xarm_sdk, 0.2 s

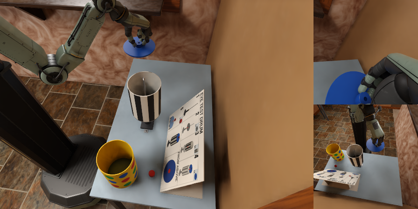R 466 372 1172, 1 0 -100, 68 73 0, 21, tips 20 35 148, 31 73 150, 7 76 150, -14 52 67. Camera 760 -339 1715, -17 57 -80, 96 27 -1
arm.set_servo_cartesian([465.9, 371.9, 1172.4, 179.8, 0.3, 136.8])
arm.set_gripper_position(152)
arm.move_thumb(19.5, 34.7, 148.4)
arm.move_index(30.8, 73.1, 149.6)
arm.move_middle(7.4, 75.7, 149.8)
arm.move_ring(-13.6, 52.1, 67.5)

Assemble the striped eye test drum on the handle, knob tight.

arm.set_servo_cartesian([481.6, 338.9, 1180.6, 180.3, 0.0, 137.6])
arm.set_gripper_position(44)
arm.move_thumb(20.4, 52.3, 143.4)
arm.move_index(29.5, 65.3, 147.2)
arm.move_middle(7.6, 66.5, 145.9)
arm.move_ring(-13.6, 52.2, 67.5)
